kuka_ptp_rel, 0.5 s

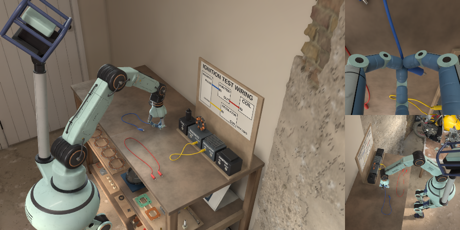R joints -15 31 90 -6 51 51, 509 128 61, 0 -4 -100, 84 -54 2, 3, tips 0 -8 132, 9 4 132, -9 4 132. Torso joints 244. Base. Camera -294 -1181 1258, 46 67 -59, 83 -56 1

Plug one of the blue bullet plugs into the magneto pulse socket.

PTP_REL {A1 8.72, A2 -0.97, A3 1.99, A4 2.70, A5 -3.85, A6 -27.15}
GRIP(0.0)
